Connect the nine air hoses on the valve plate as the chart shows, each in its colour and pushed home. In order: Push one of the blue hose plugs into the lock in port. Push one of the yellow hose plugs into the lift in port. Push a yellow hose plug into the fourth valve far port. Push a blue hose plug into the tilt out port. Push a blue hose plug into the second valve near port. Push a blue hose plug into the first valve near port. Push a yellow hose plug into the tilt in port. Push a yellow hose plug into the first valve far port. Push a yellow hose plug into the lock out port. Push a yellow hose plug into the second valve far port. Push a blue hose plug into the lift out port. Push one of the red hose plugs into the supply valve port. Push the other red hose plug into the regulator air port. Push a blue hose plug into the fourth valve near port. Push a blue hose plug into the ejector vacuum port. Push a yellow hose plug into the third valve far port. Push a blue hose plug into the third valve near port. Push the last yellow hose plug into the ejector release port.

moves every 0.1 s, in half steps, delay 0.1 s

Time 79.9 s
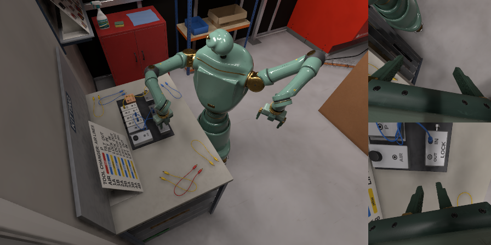C554 R478754426499600504577498564029e454703492 L622728419505599514586503448110e668654462

R612530433461498467500e512584487
R612530433461500467500e518588486
R612530433461500469500e527588485
R612528433461500469500
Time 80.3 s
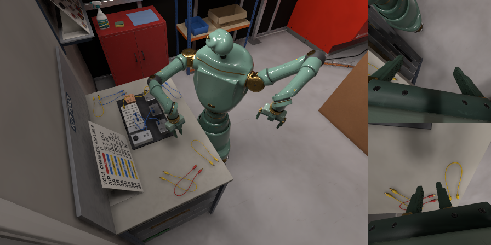C554 R498759414519596482576497565029e457715489 L622728420505599514586503448110e668654462

R612530433463498469500
R612530433462500471500
R612532433464500473500
R609538435468500475500
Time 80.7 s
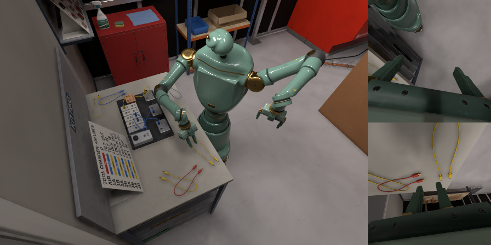C554 R525766399540581457575499567029e469735485 L622728419505599514586503448110e668654462

R606546438471500477500
R593556447476500481500e581568491
R574564456483502487500e576556494
R545558473e554538498
